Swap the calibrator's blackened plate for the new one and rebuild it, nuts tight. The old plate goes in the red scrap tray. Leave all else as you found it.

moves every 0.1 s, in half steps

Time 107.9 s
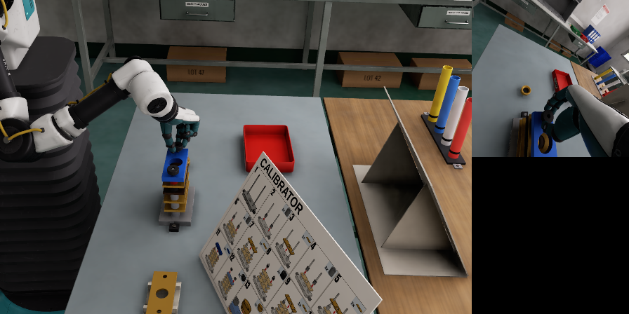C535 R469679515500600500545500589019t515528624i523562626m506562625r490542556l478541551e386659486

R497494499501458502500
R497494499501458502500
R497494499500460500500
R498494501498462501500
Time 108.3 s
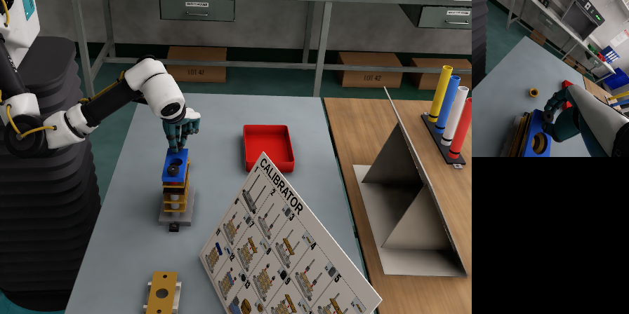C535 R469679515500600501519499598019t515528624i523562626m506562625r490542556l478541551e392657489

R498494501498466501500
R498494501498474501500
R497494499500484500500
hold
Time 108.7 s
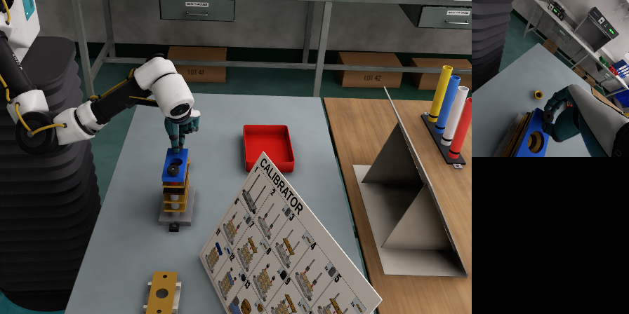C535 R469679515500600500504500600019t515528624i523562626m506562625r490542556l478541551e397657493

hold
Rt504526490i498484494r500501500
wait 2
R496494500498508501500t501514496i498492497m499493497
R496494500498518501500t499500500i499500500m500499500r500499500
